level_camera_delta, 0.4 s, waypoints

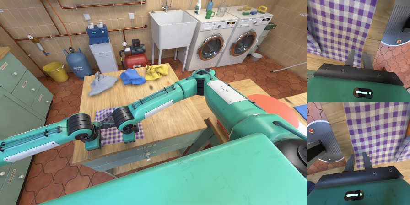R -114 587 242, -2 100 8, -20 -9 98, 26. L -263 586 211, -2 100 9, 24 9 -97, 26. Base. Camera 1430, 0 78 62, 100 0 0

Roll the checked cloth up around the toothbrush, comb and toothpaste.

R499512500500500500500 L501512499 B500500500
